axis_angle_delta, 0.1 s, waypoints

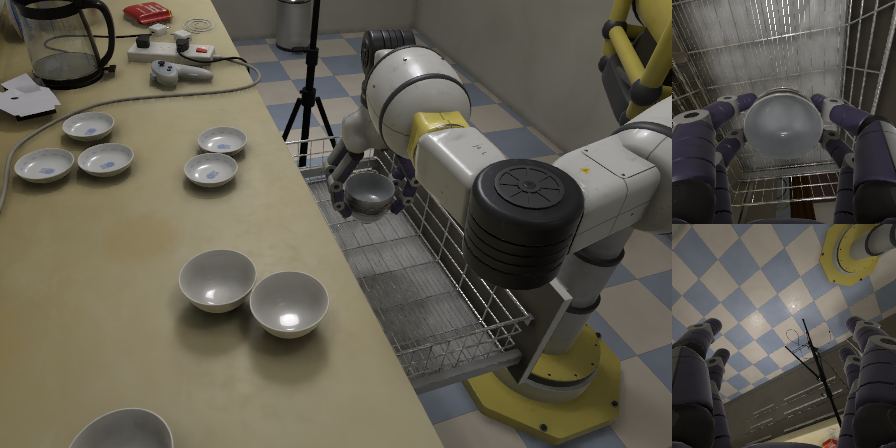R 334 -647 1174, 0 0 -100, 0 100 0, 202, tips 29 -117 235, 29 116 235, -29 116 235, -29 -116 235. L 618 282 787, -1 1 -100, -91 -42 1, 85, tips 30 55 234, 29 -56 234, -29 -57 234, -29 55 234. Camera 525 1184 1492, 13 -74 -66, -97 -24 7

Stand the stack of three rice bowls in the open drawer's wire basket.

right position: 0.0 0.0 0.0
left position: 0.0 0.0 -9.0; rotation: -0.60 -0.78 0.18 0.9; gripper: 7.0; thumb: 0.0 -1.4 -0.3; index: 0.0 2.1 -0.4; middle: 0.0 2.2 -0.4; ring: 0.0 -2.1 -0.4
